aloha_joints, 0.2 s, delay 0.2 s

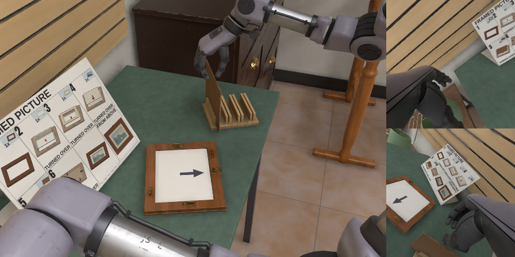R joints 13 24 88 44 -69 -32, 536 -375 1056, 1 1 -100, 87 50 1, 18, tips 15 30 124, 22 64 125, 5 63 125, -12 64 122, -32 65 110. L joints 22 23 85 23 -70 -2, 592 425 1119, 0 0 -100, -100 0 0, 96, tips 15 12 123, 26 -105 124, 5 -106 125, -16 -106 122, -40 -102 103. Torso joints 713. Camera 247 604 1667, 26 -74 -62, -94 -33 -1
[0.384, 0.393, 1.480, 0.405, -1.225, -0.037, 1.00, 0.015, 0.012, 0.123, 0.026, -0.105, 0.124, 0.005, -0.106, 0.125, -0.016, -0.106, 0.122, -0.040, -0.102, 0.103, 0.229, 0.426, 1.539, 0.764, -1.206, -0.566, 0.19, 0.015, 0.030, 0.124, 0.022, 0.064, 0.125, 0.005, 0.063, 0.125, -0.012, 0.064, 0.122, -0.032, 0.065, 0.110, 0.713]

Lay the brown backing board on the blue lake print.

[0.384, 0.393, 1.480, 0.404, -1.225, -0.037, 1.00, 0.015, 0.012, 0.123, 0.026, -0.105, 0.124, 0.005, -0.106, 0.125, -0.016, -0.106, 0.122, -0.040, -0.102, 0.103, 0.316, 0.490, 1.339, 0.864, -1.169, -0.692, 0.19, 0.015, 0.030, 0.124, 0.022, 0.064, 0.125, 0.005, 0.063, 0.125, -0.012, 0.065, 0.122, -0.031, 0.065, 0.110, 0.713]
